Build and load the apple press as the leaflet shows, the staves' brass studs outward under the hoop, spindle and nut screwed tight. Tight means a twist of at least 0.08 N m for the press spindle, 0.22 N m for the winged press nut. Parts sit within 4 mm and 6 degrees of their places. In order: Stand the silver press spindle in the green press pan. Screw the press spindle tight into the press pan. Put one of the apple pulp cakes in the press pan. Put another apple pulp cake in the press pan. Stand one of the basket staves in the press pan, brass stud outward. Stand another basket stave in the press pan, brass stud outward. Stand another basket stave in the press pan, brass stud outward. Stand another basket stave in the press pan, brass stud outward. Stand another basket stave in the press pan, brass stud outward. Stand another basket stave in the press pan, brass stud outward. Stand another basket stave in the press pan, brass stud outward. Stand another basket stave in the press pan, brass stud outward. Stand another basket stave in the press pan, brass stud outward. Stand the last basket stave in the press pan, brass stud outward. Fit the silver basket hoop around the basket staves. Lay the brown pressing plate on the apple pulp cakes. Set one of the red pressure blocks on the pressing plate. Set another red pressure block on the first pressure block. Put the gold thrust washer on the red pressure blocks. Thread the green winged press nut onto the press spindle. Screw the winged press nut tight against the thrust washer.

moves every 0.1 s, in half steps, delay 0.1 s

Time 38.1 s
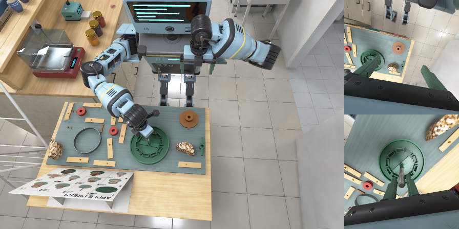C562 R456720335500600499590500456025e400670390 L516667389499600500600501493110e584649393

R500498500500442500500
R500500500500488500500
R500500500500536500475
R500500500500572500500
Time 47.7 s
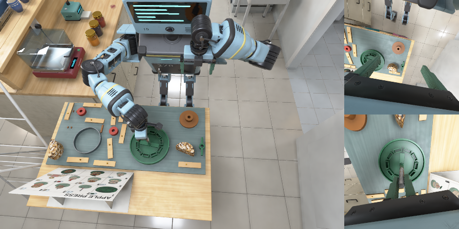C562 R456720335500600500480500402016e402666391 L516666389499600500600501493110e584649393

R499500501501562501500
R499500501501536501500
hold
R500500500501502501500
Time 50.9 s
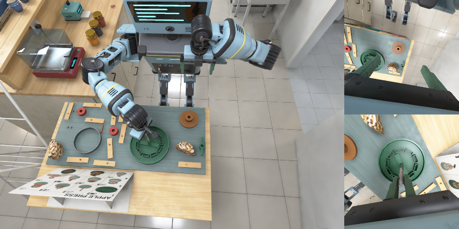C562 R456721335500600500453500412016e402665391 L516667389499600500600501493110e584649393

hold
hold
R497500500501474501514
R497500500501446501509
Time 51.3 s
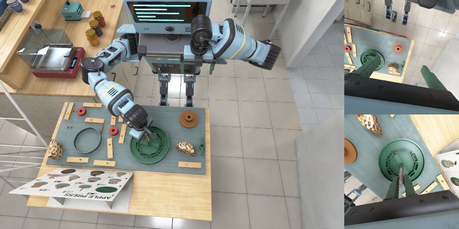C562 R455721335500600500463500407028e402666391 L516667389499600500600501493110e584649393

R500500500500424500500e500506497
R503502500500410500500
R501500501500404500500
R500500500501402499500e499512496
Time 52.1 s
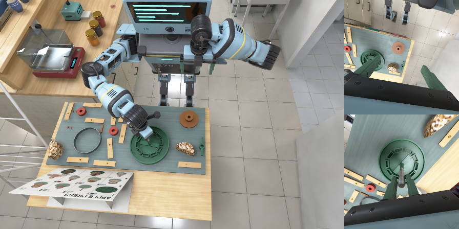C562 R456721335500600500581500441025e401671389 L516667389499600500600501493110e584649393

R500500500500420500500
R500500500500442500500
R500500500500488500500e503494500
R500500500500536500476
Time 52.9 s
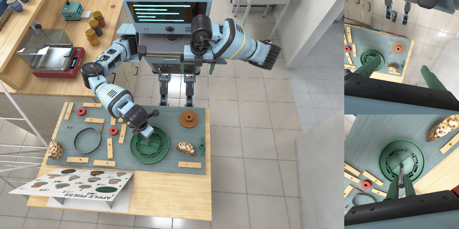C562 R456721335500600500565500424016e401670390 L516667389499600500600501493110e584649393

R497500500500598503500
R497500500501598501500
R497500500501598501500e504486504
R497500500501594501500
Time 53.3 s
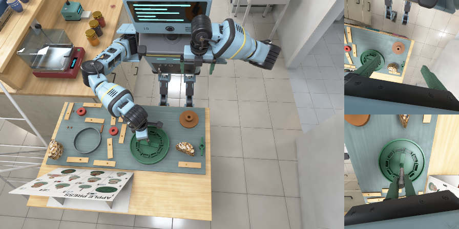C562 R456721335500600500488500401016e401667390 L516667389499600500600501493110e584649393

R497500500501580501500
R497500500501564501500e507488502
R497500500501536501500
R497500500501512501500
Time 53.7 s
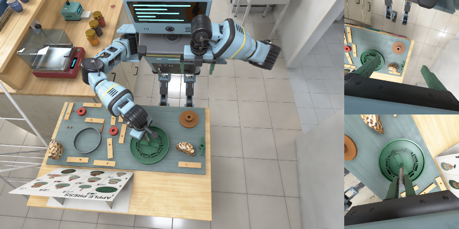C562 R456721335500600500452500412016e402665391 L516667389499600500600501493110e584649393

hold
hold
R497500500501474501515
R497500500501446501510
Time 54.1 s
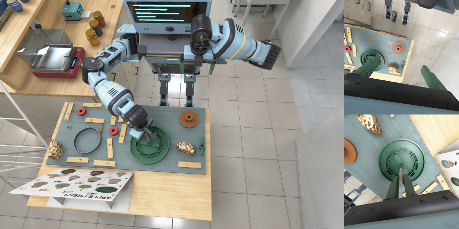C562 R456721335500600500458500409026e402666391 L516667389499600500600501493110e584649393

R500500500500424500500
R501502501500410500500e499510496
R501500501501404499500
R500500500500402500500
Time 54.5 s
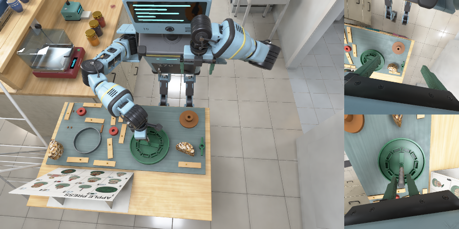C562 R456721335500600500520500402026e401668390 L516667389499600500600501493110e584649393

R500500500500402500500e499512496
R500500500500402500500
R500500500500402500500e500506497
R500502500501406499500
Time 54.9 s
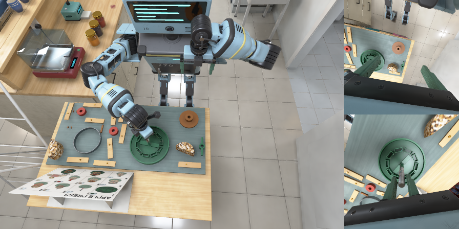C562 R456721335500600500581500441026e401671389 L516667389499600500600501493110e584649393

R500500500501420499500
R500500500500442500500
R500500500500488500500
R500500500501536501475e504492502
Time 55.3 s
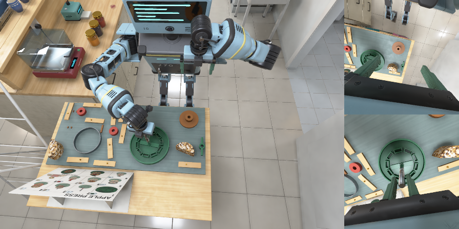C562 R455721335500600501596500473024e400672389 L516667389499600500600501493110e584649393

R500500500501572501500
R500500500499590501500
R499500501499598501500e501484504
R499500501500598503500
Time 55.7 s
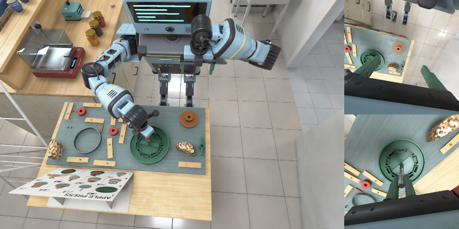C562 R456721335500600500565500424016e401670390 L516667389499600500600501493110e584649393

R500500500500598503500
R499500501500598503500e507486502
R499500501501598501500
R499500501501596501500
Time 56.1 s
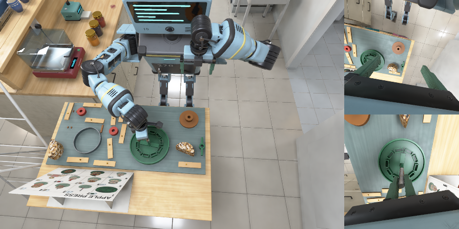C562 R456721335500600500488500401016e401667390 L516667389499600500600501493110e584650393

R500500500501582501500e507488502
R500500500501562501500
R500500500501534501500
R500500500501512501500
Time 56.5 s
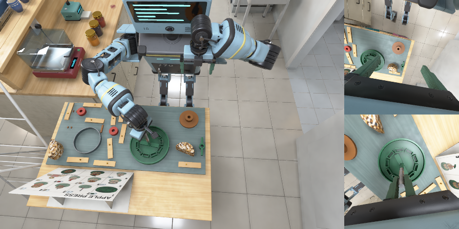C562 R456721335500600500453500412016e402666391 L516667389499600500600501493110e584649393

hold
hold
R500498500501474501514
R500498500501446501510
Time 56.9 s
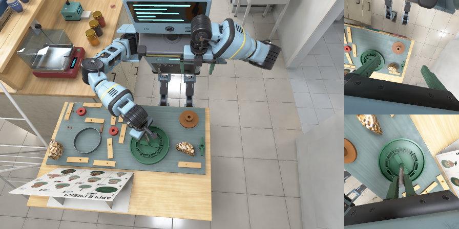C562 R456721335500600500464500407027e402666391 L516667389499600500600501493110e584649393

R499500501501424501500e500506497
R499500501501410499500
R500500500501404499500
R499502499501404499500e499514496
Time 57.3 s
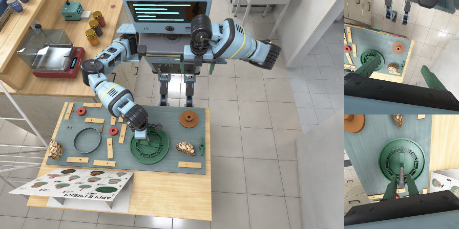C562 R456721336500600501521501402026e401669390 L516667389499600500600501493110e584649393

R500500500500402500500
R500498500500402500500e497506500
R500498500501402499500
R500500500501406499500
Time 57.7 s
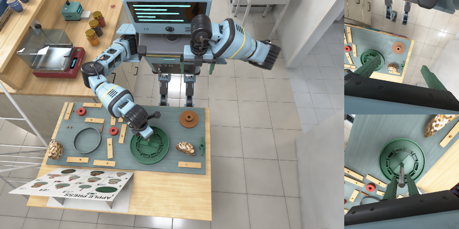C562 R456721336500600501586501449026e401670389 L516667389499600500600501493110e584649393

R500502500500418500500
R500500500500440500500e499500501
R500502500500490500500
R500500500500538500475
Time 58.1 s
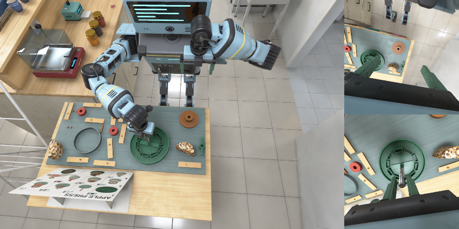C562 R455721335499600500597501477026e401672389 L516667389499600500600501493110e584649393

R500500500500572500500
R500500500500590500500
R497500500499598501500e504486502
R497500500500598503500
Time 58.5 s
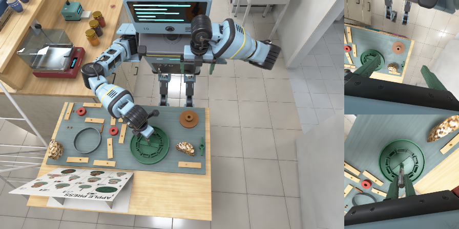C562 R456721335500600500566500425016e401670389 L516667389499600500600501493110e584650393

R497500500500598503500
R497500500500598503500e505484503
R497500500501598501500
R497500500500596503500
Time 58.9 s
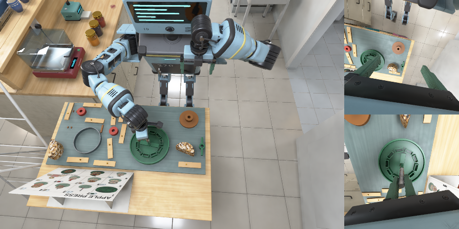C562 R456721335500600500498500400016e401668390 L516666389499600500600501493110e584649393

R497500500500582503500e507482505
R497500500501562501500
R497500500501534501500
R497500500501512501500
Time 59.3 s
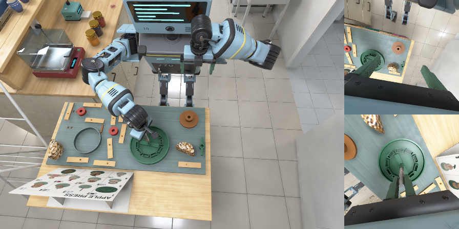C562 R456721335500600500453500412016e402665391 L516667389499600500600501493110e584649393

hold
hold
R499500501501472501514
R499498501501442501509
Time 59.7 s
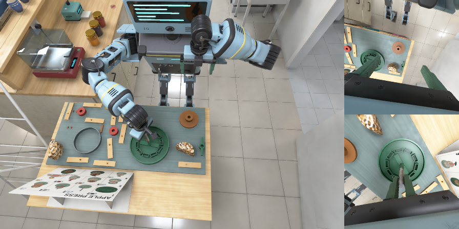C562 R456721335500600500459500409021e402666391 L516667389499600500600501493110e584649393

R500498500500416500500
R500500500501400499500e499512496
R500502500501394499500
R500500500500394500500
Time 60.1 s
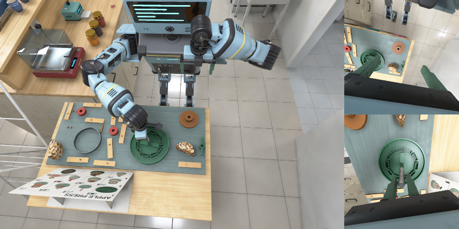C562 R456721335500600500528500404025e401669390 L516667389499600500600501493110e584650393

R500500500500392500500e497512497
R500500500500392500500
R500500500501394499500
R500502500501394499500e500508497
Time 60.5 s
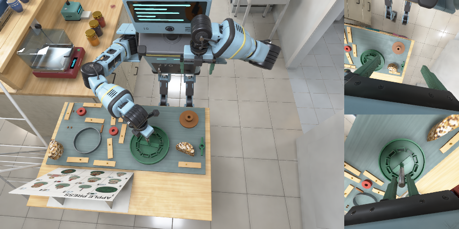C562 R456721335500600501593500463025e401672389 L516667389499600500600501493110e584649393

R500500500500392500500
R500500500500392500500
R500500500500394500500
R500500500500396500500e497508500
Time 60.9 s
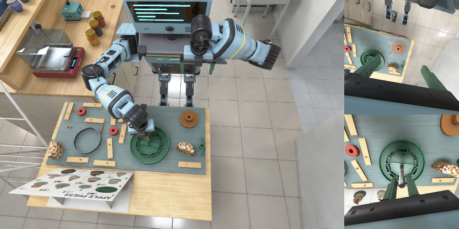C562 R456721335500600500595500532025e400674388 L516667389499600500600501493110e584649393

R500500500501410499500
R500500500501436499500
R500500500500488500500
R500500500499540501487e503492500
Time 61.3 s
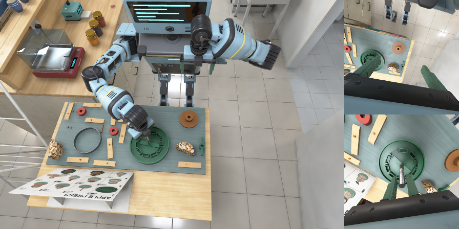C562 R456721335500600501576500565022e400676388 L516667389499600500600501493110e584649393

R500500500499578501500
R500500500499600501500e504484502
R499500499500608500500
R499500499500608500495
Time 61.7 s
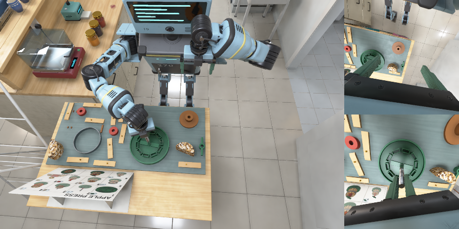C562 R456721336500600501600500497016e401673389 L516667389499600500600501493110e584649393

R499500499500608503500e503490503
R499500499500606503500
R499500499500606503500e504484504
R497500500500608503500
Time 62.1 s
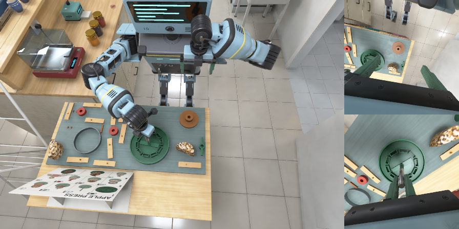C562 R456721336500600501567500426016e401671389 L516667389499600500600501493110e584650393

R497500500500608503500
R497500500500608503500e505484503
R497500500500608503500
R497500500500604503500
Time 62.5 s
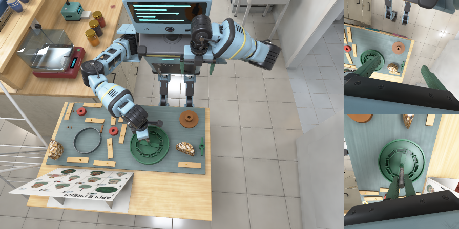C562 R456721335500600500503500400016e401668390 L516667389499600500600501493110e584650393

R497500500501588501500e504486504
R497500500501568501500
R497500500501540501500
hold
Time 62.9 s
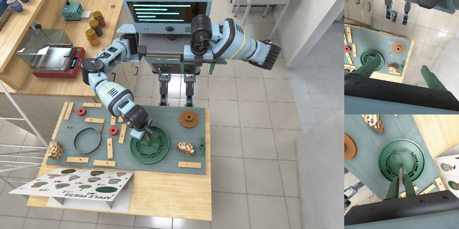C562 R456721335500600500453500412016e402666391 L516667389499600500600501493110e584649393

hold
hold
R499500501501470501515
R499500501501438501509
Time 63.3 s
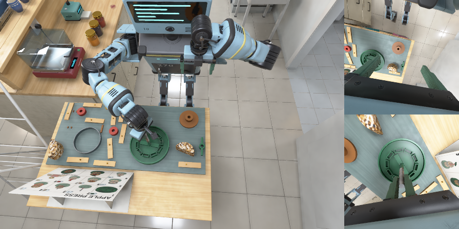C562 R456721335500600500460500408023e402666390 L516667389499600500600501493110e584649393

R499500501501410499500e499510496
R500500500501392499500
R500500500500384500500
R500500500501384499500e497512497
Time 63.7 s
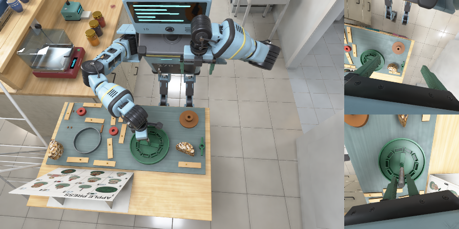C562 R456721335499600500534501406025e401669390 L516667389499600500600501493110e584650393

R500500500501384499500
R500500500500382500500
R500502500501382499500e496514498
R500500500501384499500
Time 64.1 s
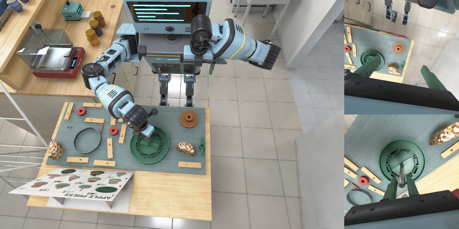C562 R456721335500600501597500477025e401672389 L516667389499600500600501493110e584649393

R500500500501384499500e500510497
R500500500500384500500
R500498500499384499500e497510497
R500500500501382499500
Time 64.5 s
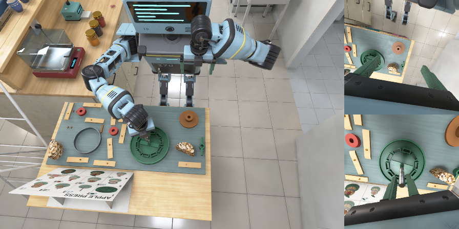C562 R456721335500600500586500551025e400675388 L516667389499600500600501493110e584649393

R500502500500382500500e499510496
R501504501500384500500
R500498500500384500500e499504499
R500498500501382499500
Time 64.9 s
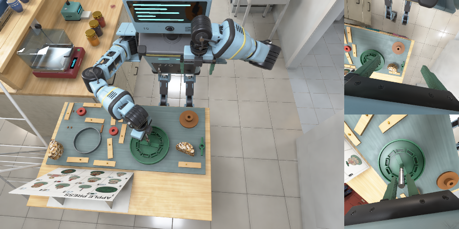C562 R456721335499600500515500599025e400677388 L516667389499600500600501493110e584649393

R500500500501382499500
R500500500500384500500e499504499
R500500500500384500500
R500500500501384499500
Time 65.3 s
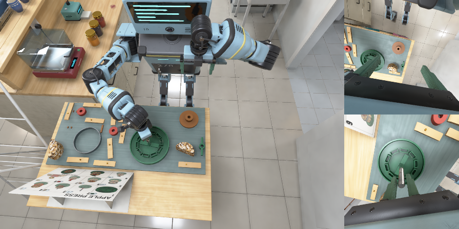C562 R456721336499600501426499567025e400679387 L516667389499600500600501493110e584650393

R501498499501384499500e499506501
R500502500500382500500
R500500500499382499500e499506499
R500502500501386499500
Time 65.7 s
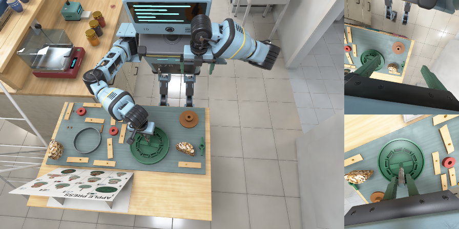C562 R456721336499600500400499496025e400680387 L516667389499600500600501493110e584650393

R499500499501404499500e499502501
R500500500500430500500
R500498500500486500500
R501500501500544500475
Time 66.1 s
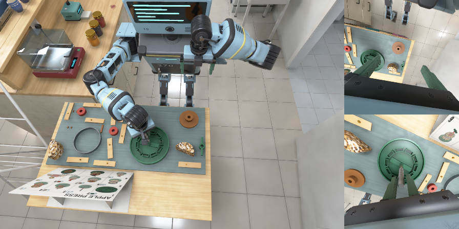C562 R456721335499600501413500451025e401681387 L516667389499600500600501493110e584649393

R500500500500586500500e497496503
R500502500500608500500
R500502500499616501500e499494501
R499502499499618501500
